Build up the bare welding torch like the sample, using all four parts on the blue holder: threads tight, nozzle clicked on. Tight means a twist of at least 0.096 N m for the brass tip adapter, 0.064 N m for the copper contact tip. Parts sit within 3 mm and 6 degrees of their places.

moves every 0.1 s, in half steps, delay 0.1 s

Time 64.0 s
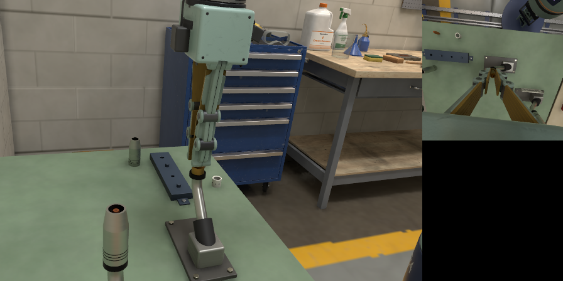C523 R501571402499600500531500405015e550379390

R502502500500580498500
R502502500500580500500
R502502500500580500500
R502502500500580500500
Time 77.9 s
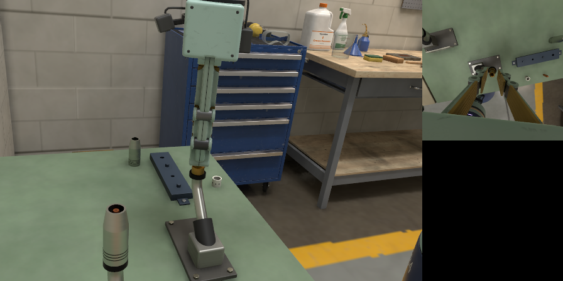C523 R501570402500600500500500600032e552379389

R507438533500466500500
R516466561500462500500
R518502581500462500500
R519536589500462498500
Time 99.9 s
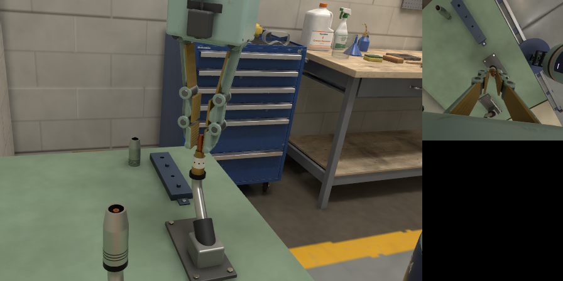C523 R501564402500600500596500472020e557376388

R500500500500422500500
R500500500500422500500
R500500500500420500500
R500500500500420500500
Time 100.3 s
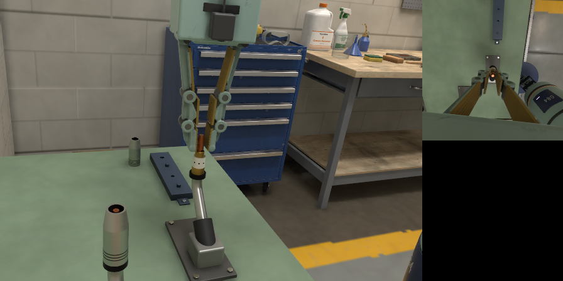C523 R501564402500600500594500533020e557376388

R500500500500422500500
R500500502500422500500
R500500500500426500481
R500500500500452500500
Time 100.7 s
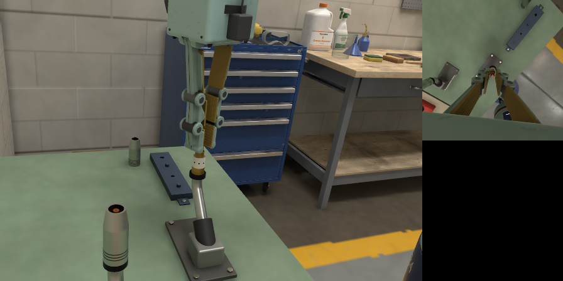C523 R501564402500600500559500581020e557376388

R500500500500482500500
hold
hold
hold
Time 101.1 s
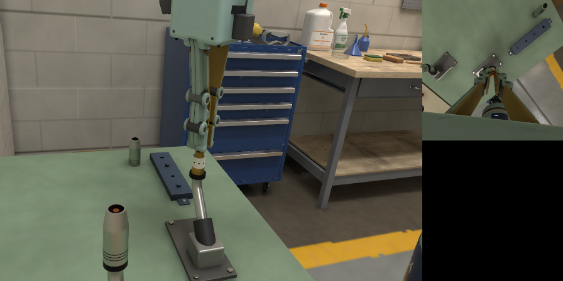C523 R501564402500600500546500589010e557376388

hold
hold
R500500500500534500500
R500500500500568500500
R500500500500578500500
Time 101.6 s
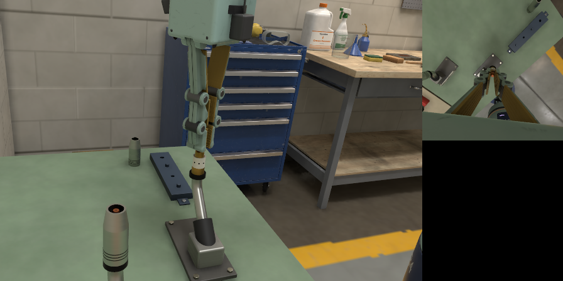C523 R501564402500600500555500583010e557376388

R500500500500578500500
R500500500500580500500
R500500500500580500500
R500500500500580500500
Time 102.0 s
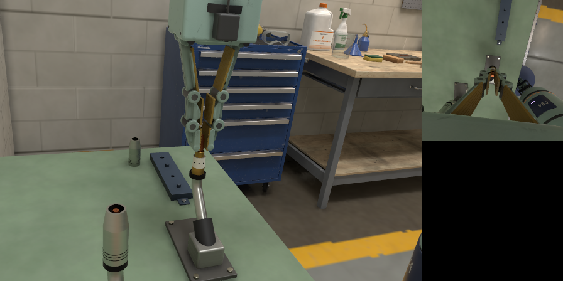C523 R501564402500600500596500529010e557376388

R500500500500580500500
R500500500500578500500
R500500500500578500500
R498500500500578500500
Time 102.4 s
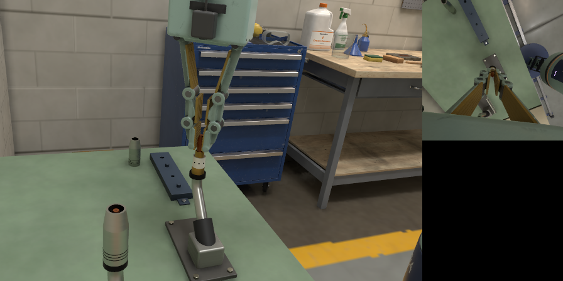C523 R501564402500600500595500468010e557376388

R498500500500580500500
R498500500500580502500
R498500500500580502500
R498500500500578500500
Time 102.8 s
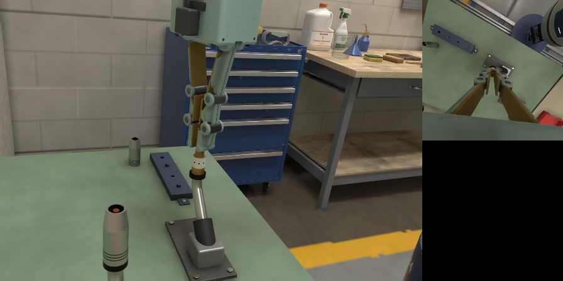C523 R502564402500600500559500419010e557376388

R498500500500578500500
R498500500500580500500
R498500500500580500500
R498500500500578500500
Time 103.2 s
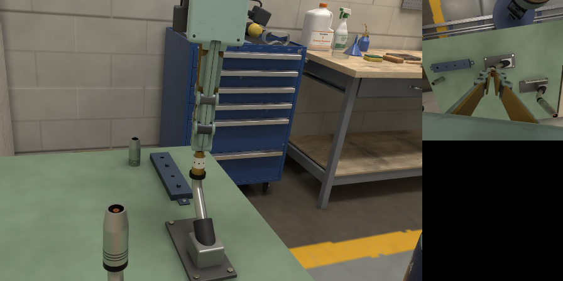C523 R502564402500600500501500400010e557376388

R498500500500578502500
R498500500500580502500
R498500500500580500500
R498500502500578500500
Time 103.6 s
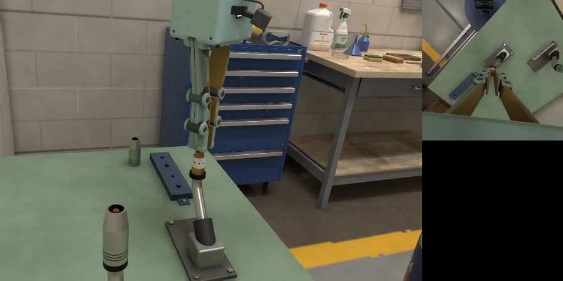C523 R502564402500600500443500418010e557376388

R498500502500578500500
R498500502500580500500
R498500502502580500500
R498500502502580500500
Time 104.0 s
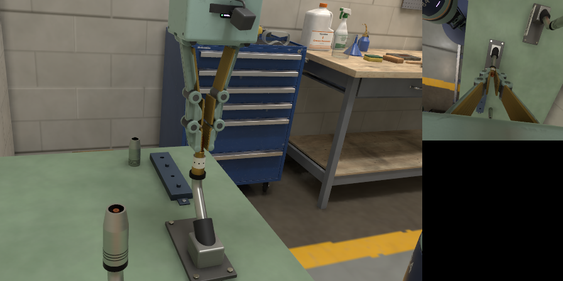C523 R501564402500600499406500466010e557376388

R498500502500578500500
R498500502500578500500
R500500502502580502500
R500500502502578500500
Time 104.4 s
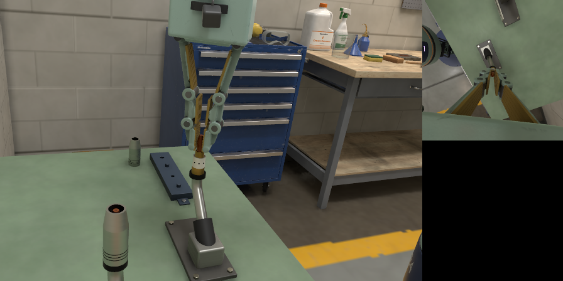C523 R501564402500600499402500519010e557376388

R500500502500578500500
R500500502500580500500
R500500502500580500500
R500500502500578500500
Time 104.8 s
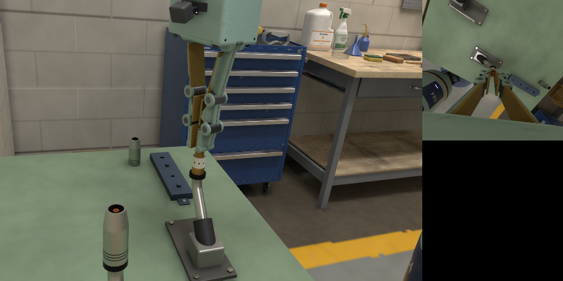C523 R501564402500600500437500577010e557376388

R500500502500580500500
R500500502502580500500
R500500502502568500510
R500500500500540500509
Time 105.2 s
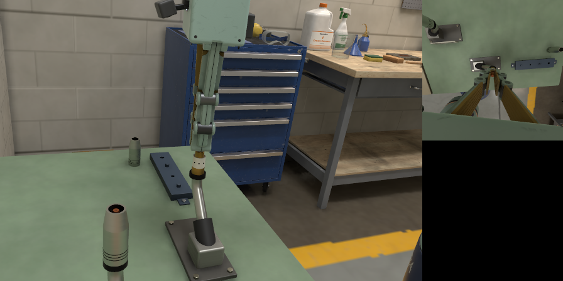C523 R501564402500600500492500600010e557376388

R500500500500504500500
R500500500500462500500
R502500500500432500500
R500500502500420500500
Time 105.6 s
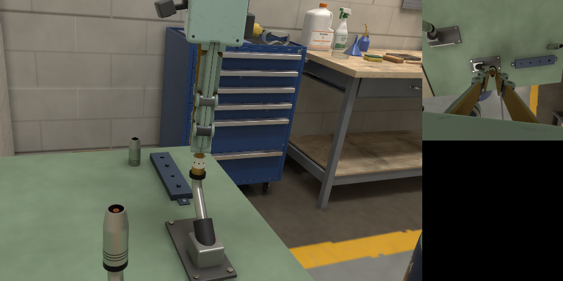C523 R501564402500600500483500599020e557376388

R500500500500420500500
R500500500500420500500
R500500500500420500500
R500500500500422500500
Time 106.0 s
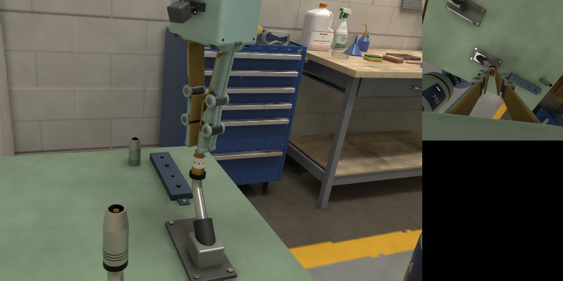C523 R501564402500600500429500570019e557376388

R500500500500422500500
R500500500500422500500
R500500500500420500500
R500500500500420500500
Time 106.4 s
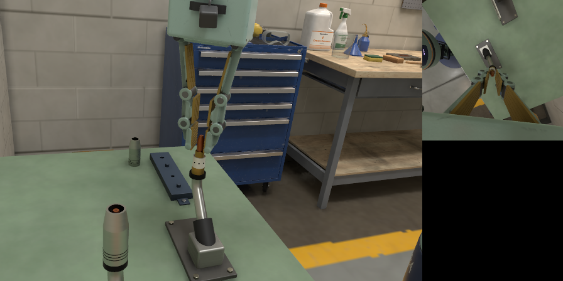C523 R501564402500600500401500516019e557376388

R500500500500422500500
R500500500500420500500
R500500500500420500500
R500500500500422500500
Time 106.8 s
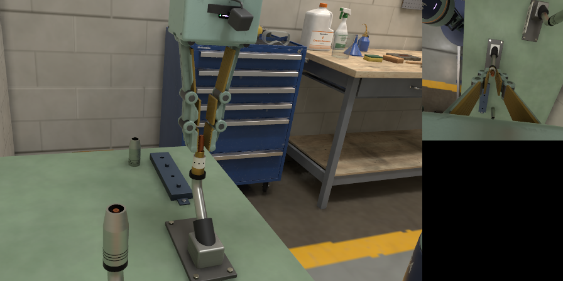C523 R501564402500600500410500456019e557376388

R500500500500422500500
R500500500500420500500
R500500500500420500500
R500500500500422500500
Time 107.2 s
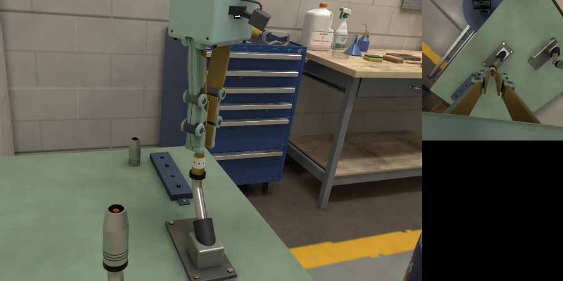C523 R501564402500600500452500412019e557376388

R500498500500422500500
R500498500500420500500
R500500500500420500500
R500502500500422500500
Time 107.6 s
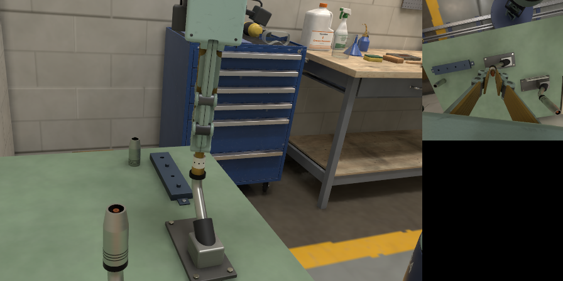C523 R501564402500600500504500400019e557376388

R500500500500422500500
R500500500500420500500
R500500500500420500500
R500500500500422500500
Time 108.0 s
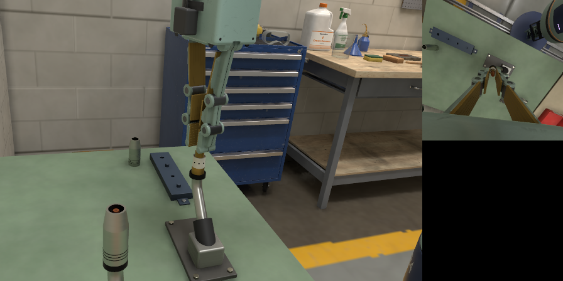C523 R501564402500600500567500426019e557376388

R500498500500422500500
R500500500500422500500
R500500500500422500500
R500500500500420500500
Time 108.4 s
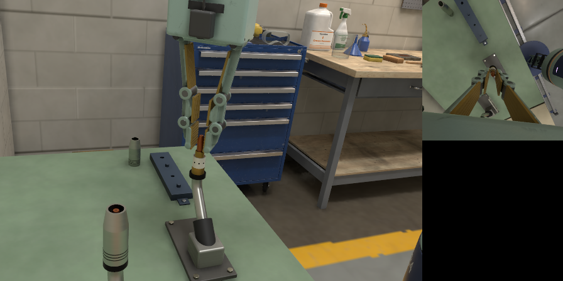C523 R501564402500600500596500470019e557376388

R500500500500420500500
R500500500500422500500
R500500500500422500500
R500500500500420500500
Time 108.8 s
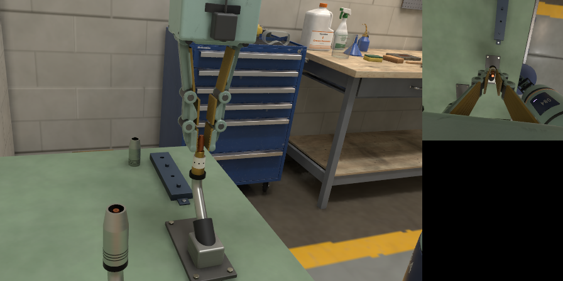C523 R501564402500600500595500531019e557376388

R500500500500420500500
R500500500500422500500
R500500500500436500481
R500500500500466500500
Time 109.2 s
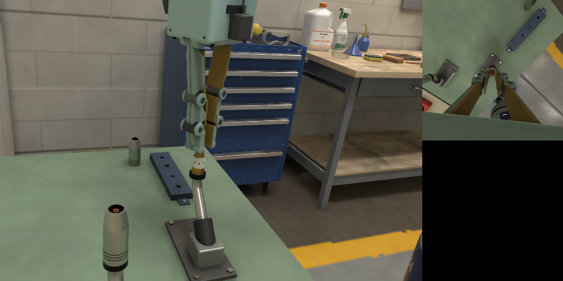C523 R501564402500600500559500580019e557376388

R500500500500490500500
hold
R500500500500500500500
hold
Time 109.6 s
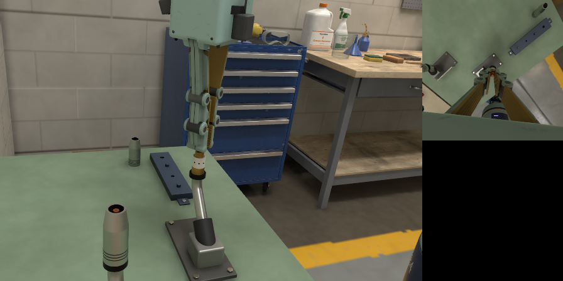C523 R501564402500600500546499589010e557376388

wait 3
R500500500500534500500
R500500500500568500500
R500500500500580500500
R500500500500580500500
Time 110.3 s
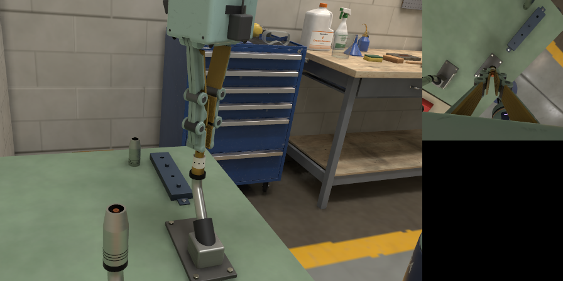C523 R501564402500600500567499574010e557376388

R500500500500580500500
R500500500500580500500
R500500500500578502500
R500500500500578500500
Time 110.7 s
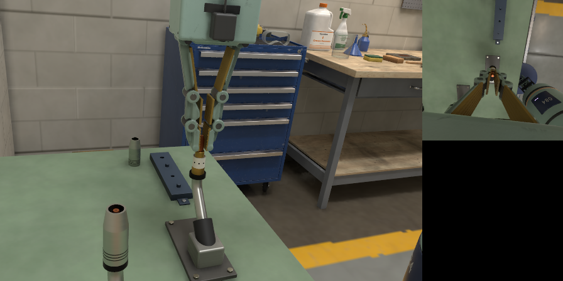C523 R501564402501600500596500529010e557376388

R500500500500580500500
R498500500500580500500
R500500500500578500500
R498500500500580500500
